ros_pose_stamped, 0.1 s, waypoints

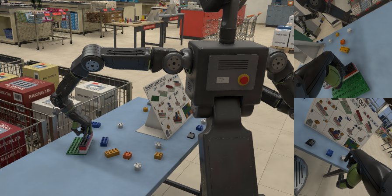R 310 -116 99, 0 0 -100, 71 71 0, 26, tips 16 18 106, 16 76 108, 6 43 74, -10 40 67, -21 39 60. L 138 607 70, 0 0 -100, 18 98 0, 0, tips 21 -44 80, 17 -51 126, 6 -43 74, -10 -40 66, -22 -39 60. Base. Camera -1139 473 748, 93 -12 -35, -12 -99 2
right_pose: {position: {x: 0.3100, y: -0.1161, z: 0.0995}, orientation: {x: -0.383, y: -0.924, z: 0.001, w: 0.001}}
right_gripper: {position: 0.0262}
right_thumb: {thumb_x: 0.0160, thumb_y: 0.0184, thumb_z: 0.1063}
right_index: {index_x: 0.0164, index_y: 0.0758, index_z: 0.1076}
right_middle: {middle_x: 0.0064, middle_y: 0.0433, middle_z: 0.0741}
right_ring: {ring_x: -0.0102, ring_y: 0.0404, ring_z: 0.0665}
right_little: {little_x: -0.0212, little_y: 0.0387, little_z: 0.0597}
left_pose: {position: {x: 0.1383, y: 0.6071, z: 0.0701}, orientation: {x: 0.089, y: 0.996, z: 0.002, w: 0.000}}
left_gripper: {position: 0.0000}
left_thumb: {thumb_x: 0.0207, thumb_y: -0.0441, thumb_z: 0.0802}
left_index: {index_x: 0.0166, index_y: -0.0512, index_z: 0.1256}
left_middle: {middle_x: 0.0058, middle_y: -0.0435, middle_z: 0.0742}
left_ring: {ring_x: -0.0101, ring_y: -0.0404, ring_z: 0.0662}
left_little: {little_x: -0.0222, little_y: -0.0388, little_z: 0.0599}
base: {forward: 0.0000, left: 0.0000, turn_left: 0.000}

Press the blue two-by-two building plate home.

right_pose: {position: {x: 0.3099, y: -0.1177, z: 0.0992}, orientation: {x: -0.383, y: -0.924, z: 0.000, w: 0.001}}
right_gripper: {position: 0.0267}
right_thumb: {thumb_x: 0.0169, thumb_y: 0.0177, thumb_z: 0.1060}
right_index: {index_x: 0.0164, index_y: 0.0759, index_z: 0.1076}
right_middle: {middle_x: 0.0064, middle_y: 0.0433, middle_z: 0.0742}
right_ring: {ring_x: -0.0103, ring_y: 0.0404, ring_z: 0.0665}
right_little: {little_x: -0.0218, little_y: 0.0394, little_z: 0.0590}
left_pose: {position: {x: 0.1383, y: 0.6060, z: 0.0712}, orientation: {x: 0.089, y: 0.996, z: -0.001, w: -0.002}}
left_thumb: {thumb_x: 0.0217, thumb_y: -0.0443, thumb_z: 0.0807}
left_index: {index_x: 0.0166, index_y: -0.0482, index_z: 0.1246}
left_middle: {middle_x: 0.0059, middle_y: -0.0430, middle_z: 0.0745}
left_ring: {ring_x: -0.0101, ring_y: -0.0404, ring_z: 0.0661}
left_little: {little_x: -0.0217, little_y: -0.0389, little_z: 0.0604}
base: {forward: -0.0003, left: -0.0002, turn_left: 0.000}
